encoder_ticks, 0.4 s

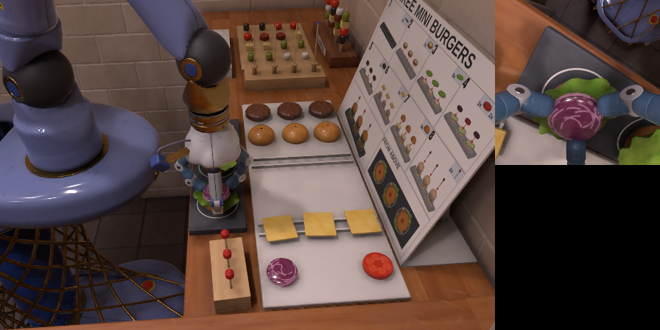R joints 25 12 7 129 -2 39 -119, 381 -109 935, 0 0 -100, -20 98 0, 40, tips 0 -30 132, 24 12 133, -24 12 133. Torso joints 530. Base. Camera 494 -612 1435, -9 76 -65, 99 10 -2
2333,2180,2125,3513,2026,2497,698,40,0,-30,132,24,12,133,-24,12,133,530,0,0,2048

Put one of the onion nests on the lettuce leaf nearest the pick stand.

2333,2179,2125,3510,2026,2502,698,38,0,-30,132,24,12,133,-24,12,133,530,0,0,2048
